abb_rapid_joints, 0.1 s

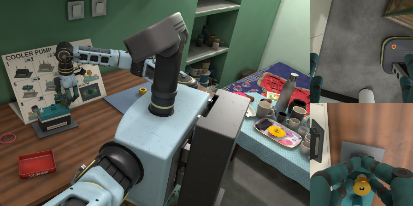R joints 83 38 -77 77 -97 97 55, 559 -216 114, 0 0 -100, -96 29 0, 0, tips 18 -5 130, 19 6 130, -19 18 130, -19 -17 130. L joints 30 119 -26 111 -64 87 -83, 338 472 221, 0 0 -100, 0 -100 0, 112, tips 19 66 131, 19 -66 131, -19 -66 131, -19 66 131. Torso joints 636. Base. Camera -160 576 811, 32 -78 -55, -89 -44 11
T_ROB_R: MoveAbsJ [83.0,37.6,-77.2,77.0,-97.5,97.1,54.9], vmax, fine, tool0;
T_ROB_R: g_MoveTo 0.0;
T_ROB_R: Set_thumb [18.3,-5.5,129.8];
T_ROB_R: Set_index [18.6,5.6,129.9];
T_ROB_R: Set_middle [-18.6,18.2,130.4];
T_ROB_R: Set_ring [-18.6,-17.2,130.4];
T_ROB_L: MoveAbsJ [30.4,119.4,-26.4,111.4,-64.0,87.4,-83.4], vmax, fine, tool0;
T_ROB_L: g_MoveTo 111.7;
T_ROB_L: Set_thumb [18.6,66.1,131.0];
T_ROB_L: Set_index [18.6,-66.1,131.0];
T_ROB_L: Set_middle [-18.6,-66.1,131.0];
T_ROB_L: Set_ring [-18.6,66.1,131.0];
Set_torso [635.8];
Set_base [0.0,0.0,0.0];

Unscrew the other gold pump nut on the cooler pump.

T_ROB_R: MoveAbsJ [83.5,36.9,-77.6,75.2,-97.4,97.0,39.5], vmax, fine, tool0;
T_ROB_R: g_MoveTo 0.4;
T_ROB_R: Set_thumb [18.2,2.7,126.0];
T_ROB_R: Set_index [18.6,-7.2,123.1];
T_ROB_R: Set_middle [-18.6,3.3,124.8];
T_ROB_R: Set_ring [-18.6,-2.5,124.8];
Set_base [0.1,0.0,0.0];
